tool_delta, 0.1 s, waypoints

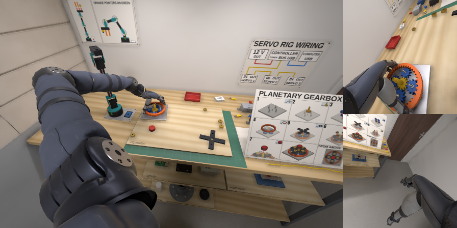R 534 279 -218, 0 100 0, 79 0 62, 96, tips 15 -12 123, 21 106 124, 4 106 125, -13 107 122, -28 104 102. L -102 507 658, 4 100 0, -78 3 -62, 96, tips 15 24 116, 22 -118 118, 4 -117 119, -13 -113 119, -28 -106 101. Base. Head 52 40. Camera 547, 0 64 77, 100 0 0

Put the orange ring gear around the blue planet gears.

R499500500 L500500505500500500500t498496502i499510504m500505501r500505502l500500500 B500500500
